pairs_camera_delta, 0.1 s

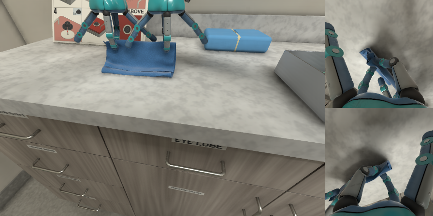R 10 -155 360, 2 78 63, 4 63 -78, 0, tips 0 -4 122, 97 0 107, 0 9 119, -95 0 109. L -124 -170 378, -2 77 63, -4 -63 77, 0, tips 0 2 120, 99 0 106, 0 -12 120, -101 0 104. Base. Head 0 39. Camera 166, 0 -78 -63

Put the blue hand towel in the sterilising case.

R: position x=-2 y=-5 z=-21 rotation rx=-0.1 ry=+0.0 rz=+0.0 thumb thumb_x=+0 thumb_y=+15 thumb_z=-11 index index_x=+0 index_y=+0 index_z=+0 middle middle_x=+0 middle_y=-10 middle_z=-5 ring ring_x=-2 ring_y=+0 ring_z=-2 | L: position x=-3 y=-6 z=-21 rotation rx=-0.1 ry=+0.0 rz=+0.0 grip=-1 thumb thumb_x=+0 thumb_y=-10 thumb_z=-7 index index_x=-1 index_y=+0 index_z=+0 middle middle_x=+0 middle_y=+9 middle_z=-4 ring ring_x=+1 ring_y=+0 ring_z=+1 | base forward=+0 left=+0 turn_left=+0.0
